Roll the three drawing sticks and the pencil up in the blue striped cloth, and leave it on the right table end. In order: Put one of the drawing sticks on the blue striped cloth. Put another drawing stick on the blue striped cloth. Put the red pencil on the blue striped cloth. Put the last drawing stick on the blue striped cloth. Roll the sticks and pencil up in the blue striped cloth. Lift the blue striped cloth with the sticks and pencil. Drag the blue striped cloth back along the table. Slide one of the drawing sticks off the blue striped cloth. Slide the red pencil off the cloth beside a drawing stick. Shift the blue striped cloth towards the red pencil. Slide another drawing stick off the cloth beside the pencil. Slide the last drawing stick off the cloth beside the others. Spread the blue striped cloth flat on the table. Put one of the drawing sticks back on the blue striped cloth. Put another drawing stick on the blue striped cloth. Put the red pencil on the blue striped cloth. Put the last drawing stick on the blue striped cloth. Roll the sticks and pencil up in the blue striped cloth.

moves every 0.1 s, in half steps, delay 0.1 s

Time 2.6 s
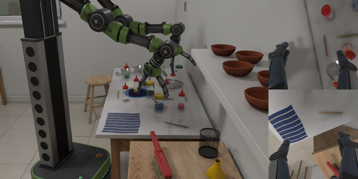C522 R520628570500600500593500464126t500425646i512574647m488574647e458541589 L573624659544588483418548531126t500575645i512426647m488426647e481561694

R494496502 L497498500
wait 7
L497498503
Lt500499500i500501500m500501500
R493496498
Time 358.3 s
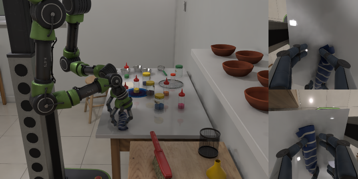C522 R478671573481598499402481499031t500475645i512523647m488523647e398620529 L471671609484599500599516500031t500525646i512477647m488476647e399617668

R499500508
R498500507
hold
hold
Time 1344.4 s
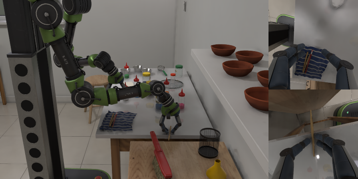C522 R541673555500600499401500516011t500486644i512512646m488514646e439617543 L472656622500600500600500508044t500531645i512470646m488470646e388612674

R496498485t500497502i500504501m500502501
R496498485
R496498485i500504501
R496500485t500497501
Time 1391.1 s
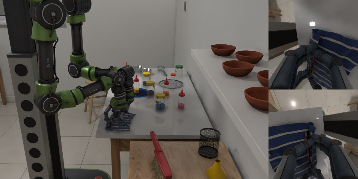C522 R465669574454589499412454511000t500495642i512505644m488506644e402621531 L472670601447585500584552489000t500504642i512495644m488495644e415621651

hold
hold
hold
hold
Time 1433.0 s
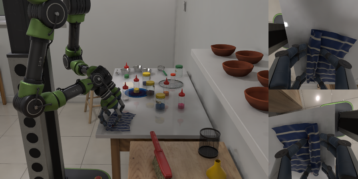C522 R466671573500600499401500511036t500473645i512526647m488526646e389615513 L469671602500600500599500488037t500528646i512474647m488473647e402616674

R510492497501500494500i500499500m500500501 L513494497501500494500
R515496496t500501500m500499500 L516496497t500499500m500501500
R517498496m500499500 L519498498
R520500496499500498500t500504499i500497499m500497499 L522498498t500496499i500503499m500503499
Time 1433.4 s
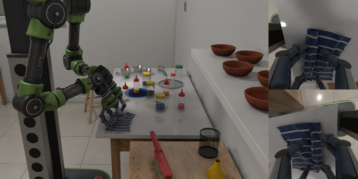C522 R468670573502600500401502511036t500473645i512525647m488526647e389615513 L472670601503600500599497488035t500527646i512475647m488474647e402616673

R522500498t500500501i500499500m500499500 L522498498t500499500i500501500m500501500
R524500498500500497500t500503499i500497499m500497499 L524498498499500498500t500496499i500503499m500503499
R524498498t500499500i500501500m500501500 L523500497t500500501i500501500m500501500
R523498497t500501500i500500501m500499500 L523500497t500497500i500502500m500502500
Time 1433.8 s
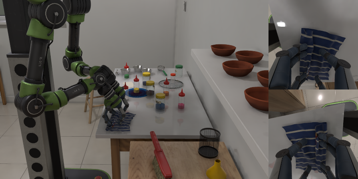C522 R472670572503600500401503511031t500475645i512523646m488524646e389616516 L476669601503600500599497488030t500524645i512477646m488476646e402617670

R520498496t500499501i500501501m500501501 L522502495t500500501i500501501m500501501
R520498496t500503500i500498500m500498500 L523500497
R522500498t500502500i500498500m500498500 L523500497t500499500i500499500m500499500
R522500498t500503499i500496499 L522498498t500500499i500501500m500501500
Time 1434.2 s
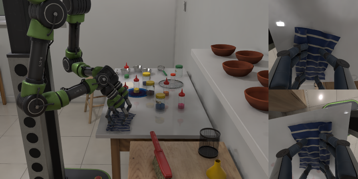C522 R476669572504600500401504511030t500476645i512523647m488523646e390617519 L480670600503600500599497488029t500523646i512478647m488477647e403618667

R522500498t500501500i500499500 L522498498t500499500
R522498498498500501500t500503499i500498499m500498499 L523498497501500502500
R523498497t500499500i500501500m500501500 L523498497
R522498495500500503500t500502500i500497500m500498500 L523498497t500499500i500501500m500501500
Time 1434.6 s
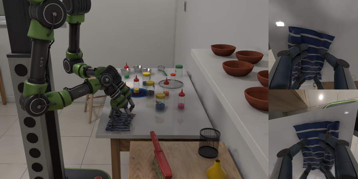C522 R480670571503600500401503511026t500479645i512521646m488522646e391618522 L484669600503600500599497488027t500522646i512478647m488478647e405619664

R523498494t500500501i500499501 L523498497500500503500
R522498495t500502500i500498500 L523498497t500495498i500503499m500503499
R522498495500500503500t500501500m500498500 L522498498t500499500i500501500m500501500
R520500496t500503499i500497499 L522498498t500496499i500502499m500502499
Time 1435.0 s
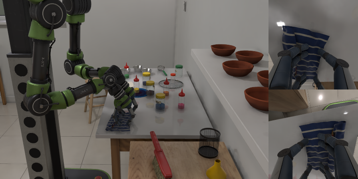C522 R484669570502600500401502511024t500479645i512520647m488520646e393619525 L488669599501600500599499488023t500520645i512480646m488480646e407620661

R520500496t500501500i500499500 L520500496498500501500t500500501i500501501m500501501
R519500498t500502500i500498500m500499500 L519500498500500503500t500498500i500502500m500502500
R516500497t500505499i500496499m500496499 L517500499t500501500i500501500m500501500
R513498500501500502500t500499500i500501500m500500501 L513498497t500501500
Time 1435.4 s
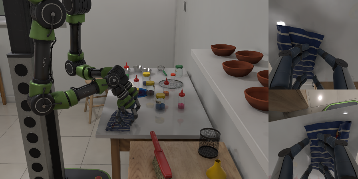C522 R488670570501600500401501511020t500481645i512518646m488519646e396619528 L492669599500600500599500488020t500519645i512481647m488481647e409620658

R510498500t500498501 L510498500
Rt500497501
hold
hold
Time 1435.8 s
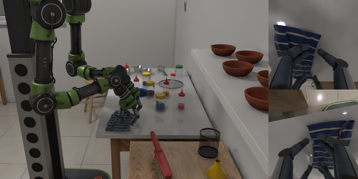C522 R489669570500600500401500511022t500480645i512519646m488519647e397620529 L494669599500600500599500488021t500520645i512482646m488482646e411621656

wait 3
R497500500498500501500 L497500500
L497502500
R498504501 L497504500501500502500
R498506501498500501500 L497508500
R498508501500500503500 L497508500500500503500
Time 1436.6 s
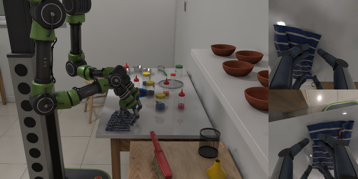C522 R489670570499600499401499511022t500480645i512519646m488519647e398620529 L494670599500600500599500488021t500520645i512482646m488482646e411621656

R497508500 L497508500500500503500
R497506500 L499506498
R497504500 L499506498
R497502500
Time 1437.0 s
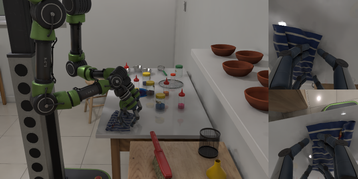C522 R489671570498600499401498511022t500480645i512519646m488519647e398620530 L494671599498600500599502488021t500520645i512482646m488482646e411621656

hold
hold
hold
R498502501 L498500501
R498504501 L498502501
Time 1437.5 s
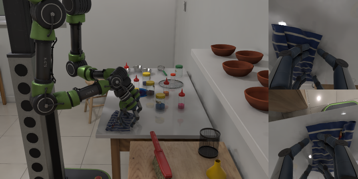C522 R489672570498600499401498511022t500480645i512519646m488519647e398620530 L494672598498600500599502488021t500520645i512482646m488482646e411621656

R498506501 L497504500
L497506500
R497504500 L497506500
R497506500 L498506501
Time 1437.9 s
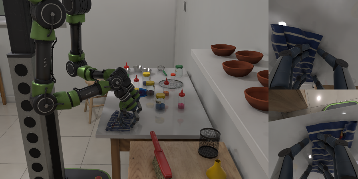C522 R489673570498600499401498511022t500480645i512519646m488519647e398620530 L493673598498600500599502488021t500520645i512482646m488482646e411621656

R497506500 L498506501
R499506498
R499508498500500503500
Lt500501501
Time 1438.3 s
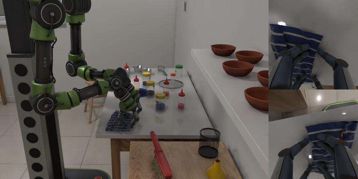C522 R489673570498600500401498511021t500481645i512519646m488519647e398620529 L493673598498600500599501488020t500519645i512482646m488482646e411621656

hold
R497506500t500499501 Lt500502501
Rm500500499
Rt500501501i500498501m500498500 Lt500499501i500502501m500502501
Rt500502499i500498499m500497499 Lt500498500i500502500m500502500
Rt500506498i500495499m500494499 Lt500493498i500505499m500505499
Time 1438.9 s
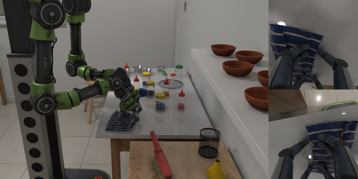C522 R489673570498600499401498511020t500481645i512518647m488518646e398620530 L494673598499600500599501488019t500519645i512482647m488482647e411621656

R497504500t500510496i500493497m500492497 L497504500t500491497i500506498m500506498
Ri500494498m500493498 Li500506498m500506498
R497502500500500500500t500511496i500491497m500491497 Lt500492497i500506498m500506498
L500502500t500496499i500504499m500504499
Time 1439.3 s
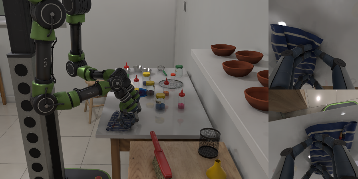C522 R489674570497600499401497511004t500490642i512512644m488510644e398620530 L493673598498600500599502488005t500510643i512488645m488488645e411621656

R497502500t500504499i500496499m500496499 Lt500498500i500502500m500502500
R498502501t500499502i500500501m500500501 L498502501t500501502i500500501m500500501
R498504501t500496503i500502502m500502502 L498504501t500503502i500498502m500498502
R500506500t500495503i500503502m500503502
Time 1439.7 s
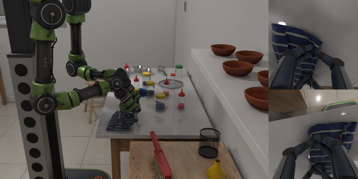C522 R489674570497600499401497511000t500494641i512507643m488506643e398620530 L493674598498600500599502488000t500508643i512491644m488491644e411621656

Ri500503502m500503502
R499506498t500496502i500503502m500503502 Lt500503501
Rt500495502i500504502m500504502 Li500497501m500497501
R499504498t500493503i500505503m500506503 L498504501t500504502i500497502m500497502
Rt500497502i500503502m500503502 Lt500501501i500499501m500499501
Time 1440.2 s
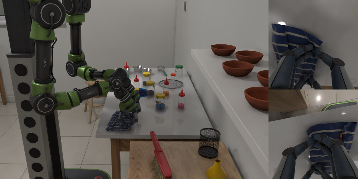C522 R489674570497600499401498511000t500492642i512508644m488507644e398620530 L493673598498600500599502488001t500509643i512491645m488491645e411621656

Rt500501501i500500501m500500501 Lt500497500i500502500m500502500
Rt500504499i500498499m500498499 Lt500495498i500504499m500504499
R497506500t500505498i500497499m500496499 Lt500493497i500505498m500505498
R497504500t500507497i500495498m500495498 Lt500493497i500506498m500506498
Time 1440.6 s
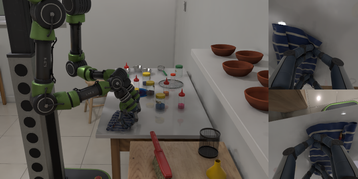C522 R489674570497600499401498511000t500493643i512508644m488507644e398620530 L493673598498600500599502488000t500507643i512493645m488493644e411621656

Rt500507497i500494498m500494498 Lt500493497i500506498m500506498
Rt500513493i500489496m500489496 Lt500487493i500511495m500511495
Rt500515492i500488495m500488495 Lt500486492i500511495m500512495
R498504501i500488495 L500504500t500486492m500512495
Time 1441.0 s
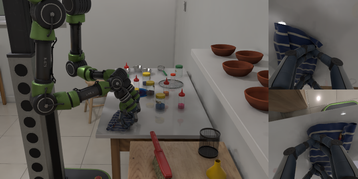C522 R489674570497600499401497511000t500495642i512506644m488504644e398620530 L493674598498600500599502488000t500504642i512496644m488494644e411621656

Li500510495
Rm500488495 Lm500512495
L498506501
Rt500515492
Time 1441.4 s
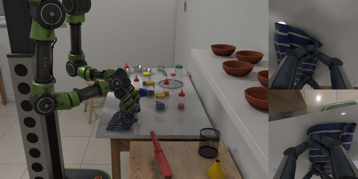C522 R489674570497600499401497511000t500496642i512505644m488504644e398620530 L493674598498600500599502488000t500503641i512496643m488494644e411621656

L498504501
hold
Ri500488495
hold
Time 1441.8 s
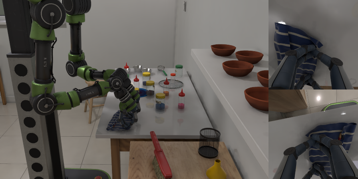C522 R489674570497600499401497511000t500496642i512505644m488504644e398620530 L493674598498600500599502488000t500503641i512496643m488494644e411621656

hold
hold
hold
hold
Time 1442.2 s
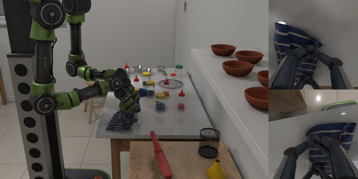C522 R489674570497600499401497511000t500496642i512505644m488504644e398620530 L493674598498600500599502488000t500503641i512497643m488494644e411621656

hold
hold
hold
hold
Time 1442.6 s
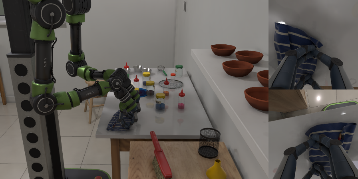C522 R489674570497600499401497511000t500496642i512505644m488504644e398620530 L493674598498600500599502488000t500503641i512497643m488494644e411621656

hold
hold
hold
hold
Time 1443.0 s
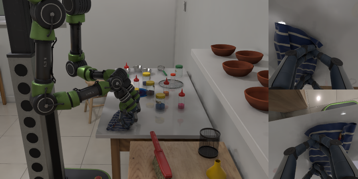C522 R489674570497600499401497511000t500496642i512505644m488504644e398620530 L493674598498600500599502488000t500503641i512497643m488494644e411621656

hold
hold
hold
hold
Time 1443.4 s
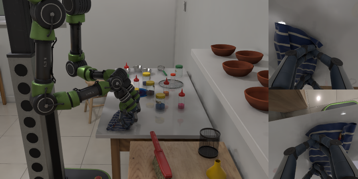C522 R489674570497600499401497511000t500496642i512505644m488504644e398620530 L493674598498600500599502488000t500503641i512497643m488494644e411621656

hold
hold
hold
hold
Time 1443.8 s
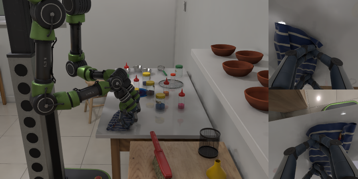C522 R489674570497600499401497511000t500496642i512505644m488504644e398620530 L493674598498600500599502488000t500503641i512497643m488494644e411621656

hold
hold
hold
hold
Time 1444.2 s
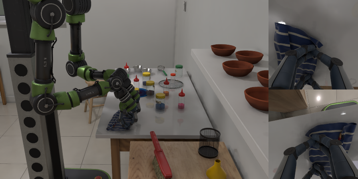C522 R489674570497600499401497511000t500496642i512505644m488504644e398620530 L493674598498600500599502488000t500503641i512497643m488494644e411621656

hold
hold
hold
hold
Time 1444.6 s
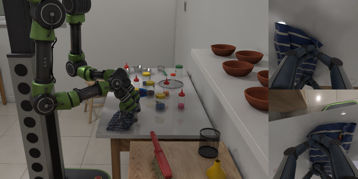C522 R489674570497600499401497511000t500496642i512505644m488504644e398620530 L493674598498600500599502488000t500503641i512497643m488494644e411621656

hold
hold
hold
hold
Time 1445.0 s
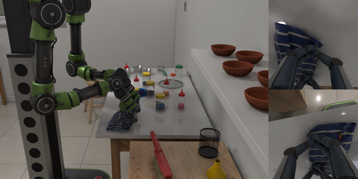C522 R489674570497600499401497511000t500496642i512504644m488504644e398620530 L493674598498600500599502488000t500503641i512497643m488494644e411621656

hold
hold
hold
hold
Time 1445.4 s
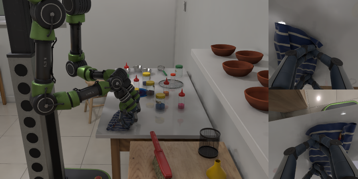C522 R489674570497600499401497511000t500496642i512504644m488504644e398620530 L493674598498600500599502488000t500503641i512497643m488494644e411621656

hold
hold
hold
hold
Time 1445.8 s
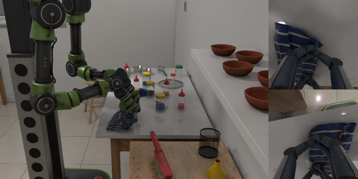C522 R489674570497600499401497511000t500496642i512504644m488504644e398620530 L493674598498600500599502488000t500503641i512497643m488494644e411621656

R500502500 L497502500
R499500498500500497500 L496500501
R497498500 L496496501500500497500
R494494499501500494500m500488494 L494490502501500494500
R494488499501500494500t500515492 L494486502t500487493i500510495m500512494
R493484501499500493500 L493482501501498494500
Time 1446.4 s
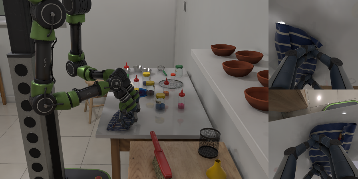C522 R489673570499600500401499511000t500496642i512504644m488504644e397620529 L493673598499600500599501488000t500502641i512497643m488496644e410621656

R493482501499500493500 L491482502499498493500t500488494
R491482502499500493500 L490482500499500493500m500510495
R498500501500500500500i500490495m500487494 L500500500500500500500t500507505i500497503m500497503
Lt500505505i500498503m500499503
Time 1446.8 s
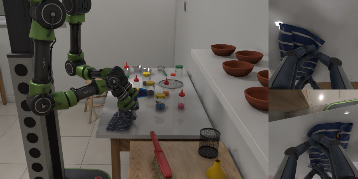C522 R488671570503600500401503511000t500498641i512503644m488504644e395619527 L492670599503600500599497489000t500501641i512497643m488497643e409620658

Lt500503504i500500503
Lt500496498i500504498m500504498
Lt500485492i500512494m500512494
Ri500489495 Lt500480488i500517491m500517491
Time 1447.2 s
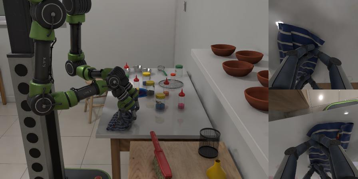C522 R488671570502600500401502511000t500498641i512503644m488504644e396619528 L493671599502600500599498489000t500505645i512495646m488495646e410620657

Lt500486492i500512494m500512494
Lt500495498i500504498m500504498
Rm500487494 L497498500500500503500t500512502i500489501m500489501
Lt500512503i500492502m500492502
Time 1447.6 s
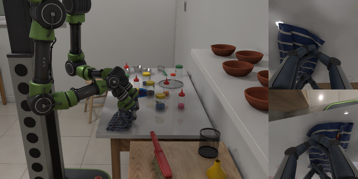C522 R488671570502600500401502511000t500498641i512502644m488504644e396619528 L493671599502600500599498489000t500502643i512497645m488497645e410620657

L500496500t500514502i500488501m500488501
Rt500514492 Lt500514501i500486501m500486501
L500498500500500503500
L499498498
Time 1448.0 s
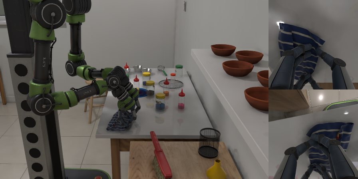C522 R488671570502600500401502511000t500498641i512502644m488504645e396619528 L493670598501600500599499489014t500517645i512485646m488485646e410620657

Li500497500m500497500
L499498498500500503500
L499504498
L497510500
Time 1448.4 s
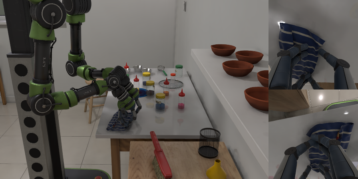C522 R488671570502600500401502511000t500498641i512502644m488504645e396619528 L493670598499600500599501489028t500523645i512478647m488478647e411620656

L498510501
L498506501
hold
hold
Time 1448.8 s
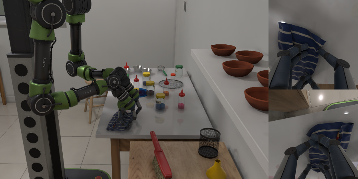C522 R488671570502600500401502511000t500498641i512502644m488504645e396619528 L493672598498600500599502489028t500523645i512478647m488478647e411620656

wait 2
L497502500
L497504500
L497506500
L500508500
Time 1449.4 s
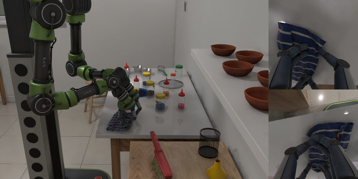C522 R488671570502600500401502511000t500498641i512502644m488504645e396619528 L492672598498600500599502489028t500523645i512478647m488478647e411620656

L500508500
L498508501
hold
L497506500
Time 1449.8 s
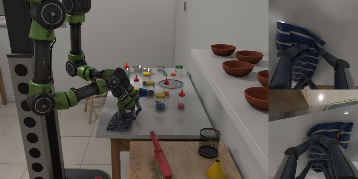C522 R488671570502600500401502511000t500498641i512502644m488504645e396619528 L493673598499600500599501489027t500522645i512478646m488478646e411620656

Lt500502501
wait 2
Lt500501500
L496504501t500496499i500504499m500504499
Lt500492497i500507498m500507498
L494504502t500488496i500509497m500509497
L493504501t500490497i500508498m500508498
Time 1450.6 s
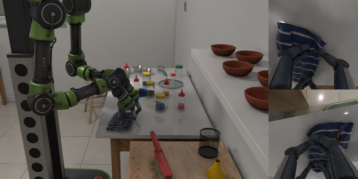C522 R488671570502600500401502511000t500498641i512502644m488504645e396619528 L492673598499600500599501489018t500517643i512482645m488482645e410620656

Lt500493498i500506499m500506499
L494502499i500504500m500504500
L496502501t500496500i500504500m500504500
L496504501
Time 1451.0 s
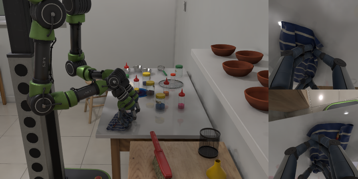C522 R488671570502600500401502511000t500498641i512502644m488504645e396619528 L491674598498600500599502489002t500509641i512489644m488490644e410620657

L496504501t500497500i500503500m500503500
L493504501t500497500i500503500m500503500
Lt500497499i500503500m500503500
L493504501t500496499i500503500m500503500
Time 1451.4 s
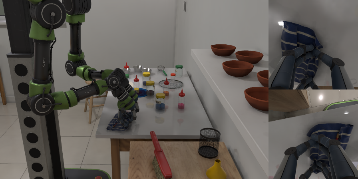C522 R488671570502600500401502511000t500498641i512502644m488504645e396619528 L491674598498600500599502489000t500506641i512493643m488493643e410620657

Lm500503500
L493506501i500503500
L494506502t500495498m500503499
L494506502i500503499m500503499
